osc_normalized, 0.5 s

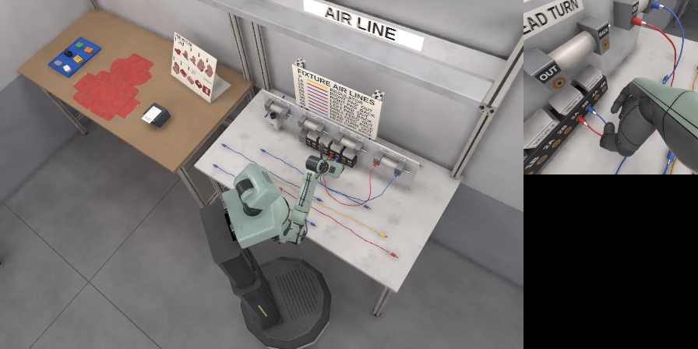R 485 379 100, 5 61 -79, 75 -55 -37, 12, tips 22 35 129, 23 79 130, 7 52 89, -13 48 80. Base. Camera 40 -617 1925, 4 51 -86, 93 -33 -15

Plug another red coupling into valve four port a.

[-0.411, 0.039, 0.109, -0.030, -0.152, 0.472, 0.79, 0.000, 0.000, 0.000, 0.000, 0.000, 0.000, 0.000, 0.000, 0.000, 0.000, 0.000, 0.000, 0.000, 0.000, 0.000]
